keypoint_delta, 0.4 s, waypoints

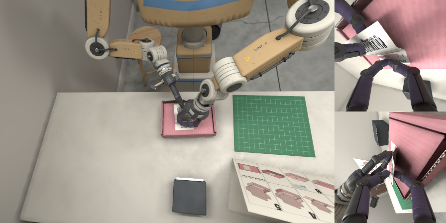R -36 665 265, 40 35 -85, 2 92 39, 5, tips 0 -9 144, 0 13 145. L -32 692 193, -44 88 -19, 85 34 -40, 0, tips 0 1 144, 0 -8 147. Base. Camera 1573, -14 93 34, 99 15 0

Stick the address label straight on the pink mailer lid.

R499500505500497499500505502t500500500i500501501 L500503500500501501500501501t500474482i500543466 B500500500
